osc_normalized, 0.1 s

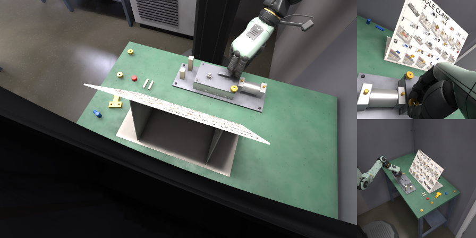R 506 207 899, 3 -1 -100, 84 -54 3, 13, tips 20 40 149, 31 72 150, 8 72 150, -13 51 67. Base. Camera 978 136 1405, -37 -14 -92, -33 94 -1

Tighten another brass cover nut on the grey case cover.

[0.000, 0.000, 0.000, -0.003, 0.001, -0.113, 0.99, -0.001, -0.011, 0.003, 0.002, 0.006, 0.003, 0.002, 0.006, 0.000, 0.000, 0.000, 0.000, 0.000, 0.000, 0.000]
